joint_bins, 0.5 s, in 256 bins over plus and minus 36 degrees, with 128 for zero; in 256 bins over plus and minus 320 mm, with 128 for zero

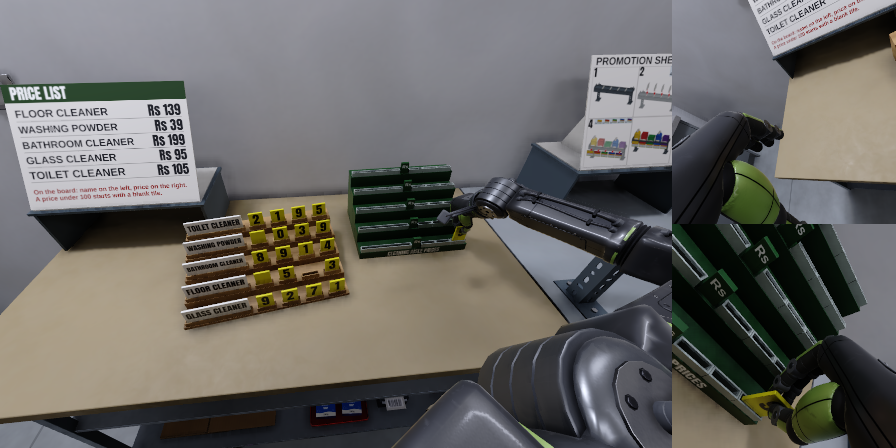R joints 110 106 -120 101 45 -52 33, 346 -661 81, -8 -30 -95, 89 -45 6, 1, tips 15 38 124, 24 54 126, 7 53 125, -10 43 56, -22 42 51. L joints 97 63 -61 115 79 -97 48, 450 275 336, 0 0 -100, -100 0 0, 96, tips 15 12 123, 21 -106 124, 4 -106 125, -13 -107 122, -28 -104 102. Torso joints 411. Base. Head -36 40. Camera 90 -51 569, 62 -45 -64, -59 -81 0

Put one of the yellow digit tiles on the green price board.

126 126 122 126 124 134 135 0 128 128 128 128 128 128 128 128 128 128 128 128 128 128 128 128 128 128 128 128 128 128 255 128 128 128 128 128 128 128 128 128 128 128 128 128 128 128 128 128 128 128 128 128
